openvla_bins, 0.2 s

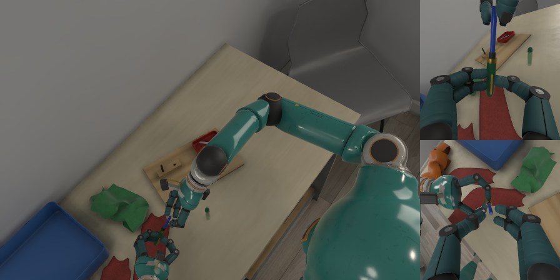R -99 206 1111, -44 67 59, -12 -70 70, 14, tips 0 -17 145, 12 17 147, -12 13 146. L -143 266 1166, 6 -61 79, 91 36 20, 7, tips 0 13 129, 12 -11 130, -12 -11 130. Base. Camera 2010, -4 -54 -84

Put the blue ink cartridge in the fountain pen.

128 128 128 128 128 128 37 128 127 128 128 128 128 128 129 128 128 128 128 128 128 128 0 128 128 128 128 128 128 128 128 128 128 128 128
